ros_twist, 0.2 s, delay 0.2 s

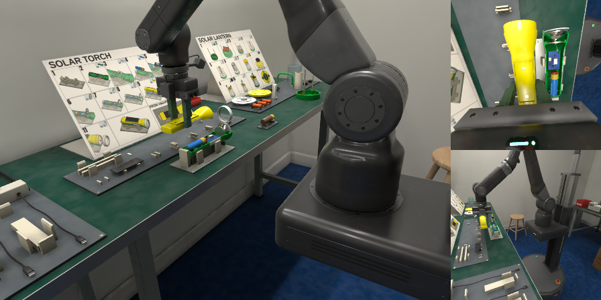R 532 -50 92, 1 0 -100, -100 7 -1, 40. Base. Camera -31 561 370, 52 -75 -41, -84 -55 -5

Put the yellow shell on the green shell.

twist: {linear: {x: -0.099, y: 0.009, z: 0.001}, angular: {x: 0.00, y: 0.00, z: 0.00}}
gripper: {position: 0.030}
cmd_vel: {linear: {x: 0.000, y: 0.000}, angular: {z: 0.00}}
